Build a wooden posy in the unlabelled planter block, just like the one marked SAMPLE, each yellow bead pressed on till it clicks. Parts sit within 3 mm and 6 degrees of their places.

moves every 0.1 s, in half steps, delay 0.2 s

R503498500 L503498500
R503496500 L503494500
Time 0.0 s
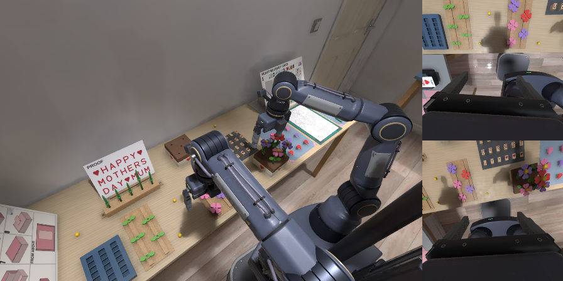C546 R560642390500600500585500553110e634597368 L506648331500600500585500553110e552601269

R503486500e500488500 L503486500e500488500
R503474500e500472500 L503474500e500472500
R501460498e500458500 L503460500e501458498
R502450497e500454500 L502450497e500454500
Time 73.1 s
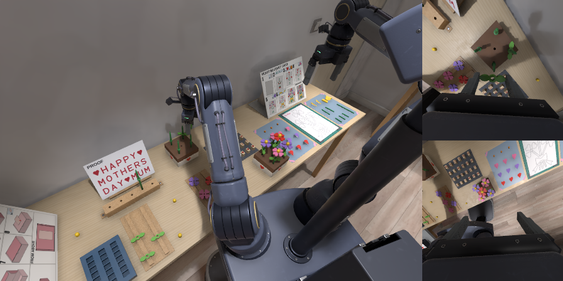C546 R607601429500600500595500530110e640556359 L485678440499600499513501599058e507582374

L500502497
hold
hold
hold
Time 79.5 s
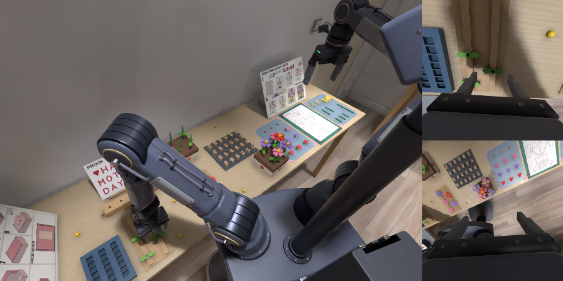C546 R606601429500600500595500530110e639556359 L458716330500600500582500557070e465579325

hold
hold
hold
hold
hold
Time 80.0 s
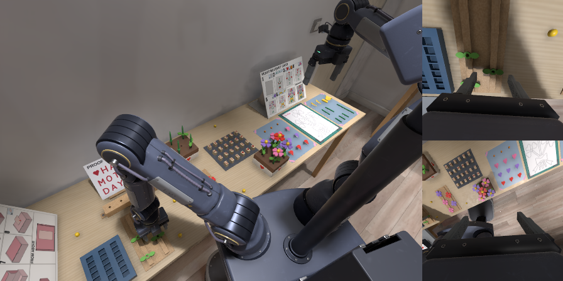C546 R606601429500600500595500531110e639556359 L458716330500600500582499557070e464580325

L503498500
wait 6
L501512498
L502526497
L504536498
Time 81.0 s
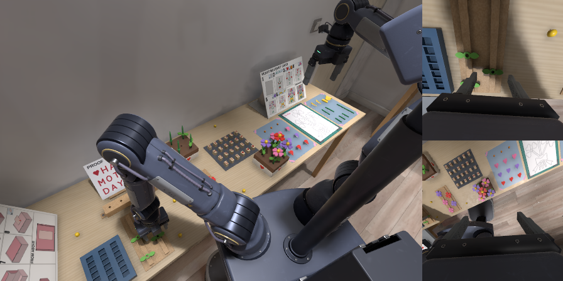C546 R606601429500600500595500530110e639556359 L458716330500600500582500557070e464580325

L501536498499500502500
L501530498
L501522498
L501514498
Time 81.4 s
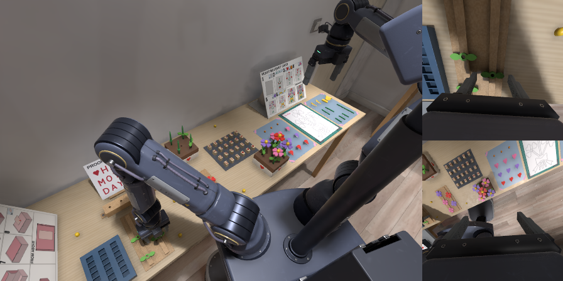C546 R606601429500600500595500530110e639556359 L458722330500600500582500557070e460586329

hold
L501502498
hold
hold
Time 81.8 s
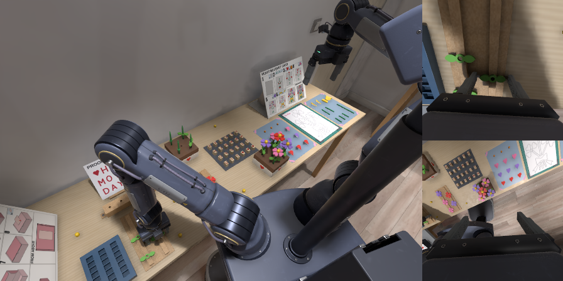C546 R606601428500600500595500530110e639556359 L458726330500600500582500557070e457590331

hold
L501498498500500500484
hold
hold
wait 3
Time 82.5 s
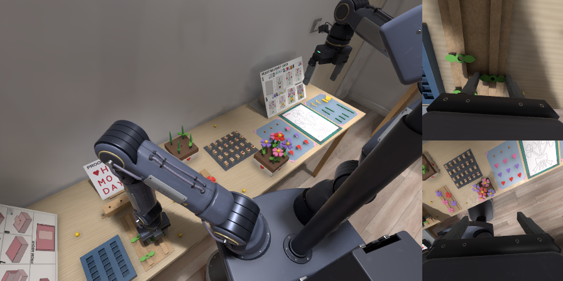C546 R606601428500600500595500530110e639556359 L458727330500600500582500557058e457590331

L502490501500498500495
L502474507500494500500
L502460530500486500500
L502452565500480500500
L502450595500480500500
